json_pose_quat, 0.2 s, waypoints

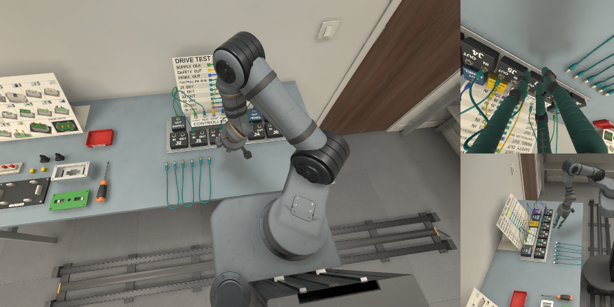R 473 100 99, 34 6 -94, -91 27 -31, 31. Base. Head -8 62. Camera 5 161 907, 46 -7 -88, -14 -99 0
{"arm": {"position": [0.473, 0.100, 0.099], "rotation": [0.158, -0.600, 0.781, -0.080], "gripper": 0.031}, "base": [0.000, 0.000, 0.000], "head": [-0.141, 1.082]}

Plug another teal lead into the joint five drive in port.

{"arm": {"position": [0.460, 0.135, 0.095], "rotation": [0.147, -0.694, 0.691, -0.139]}, "head": [-0.143, 1.082]}
